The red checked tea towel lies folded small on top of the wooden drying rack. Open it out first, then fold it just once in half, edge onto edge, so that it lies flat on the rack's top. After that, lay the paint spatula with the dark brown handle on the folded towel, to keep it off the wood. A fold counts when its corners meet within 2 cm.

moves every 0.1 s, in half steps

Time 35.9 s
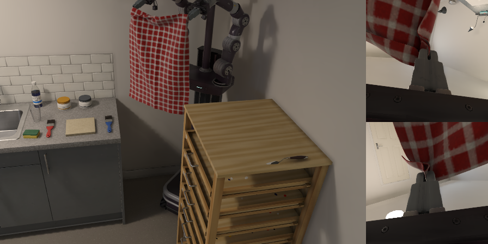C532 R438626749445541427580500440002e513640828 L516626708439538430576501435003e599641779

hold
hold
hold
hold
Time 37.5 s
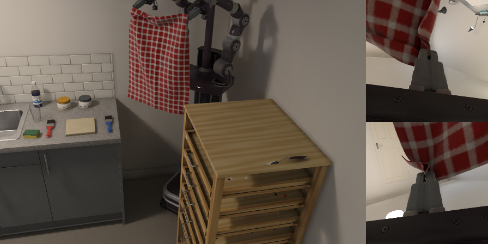C532 R438626749445541427580500440002e513640828 L516626708439538430576501435003e599641779

hold
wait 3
R500528498504500497500 L502528500505500495500
R501560494511500491500 L506560503511500489500
R503584492516498486500 L508584503516500486500
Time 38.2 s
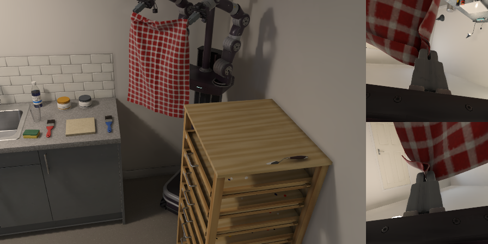C532 R438635748447546429580500440002e514640829 L517634708441545432576501435003e600642780

R503598492520498485500 L508598503518500482500
R503602492522498485500 L508606503521500481500
R503606492522498483500 L510606503521498481500
R506604489522498483500 L514604504523496481500
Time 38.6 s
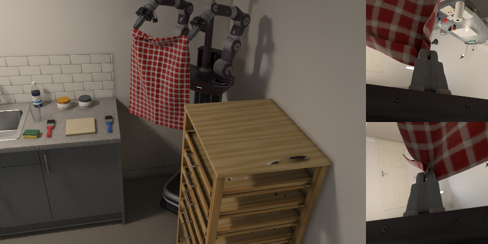C532 R439657747454563437581500441002e513640829 L519657709449561440576500436003e601642782

R510600483520496485500 L520602503523496481500
R517600478520492487500 L528600500520494483500
R526594473520490487500 L535594497518490486500
R535592464522488487500 L545592494518488486500
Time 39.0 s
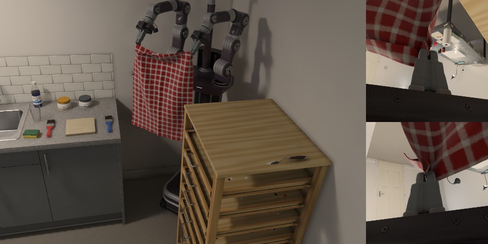C532 R442676742463574444584500445002e508639827 L524676709459574447579500439003e600642784

R540588459520486488500 L549586492518486488500
R540584457517484490500 L554584491518484488500
R542582455518482488500 L556584491516482488500
R544582455518482488500e468494451 L556582491515482490500
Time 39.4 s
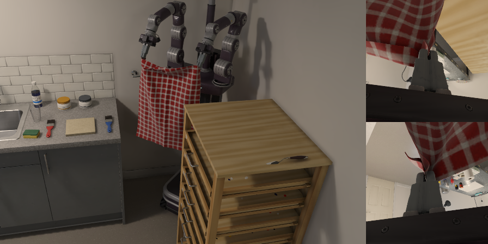C532 R451695734475585453589501455002e501639819 L535695708471583453586501449003e597642787

R546580456517484490500e469494445 L558580492515482490500e486494502
R550574456515482492500 L561574496518480488500
R556572455513480492500 L567572499522476489500
R562564456511480493500 L570564501524474489500
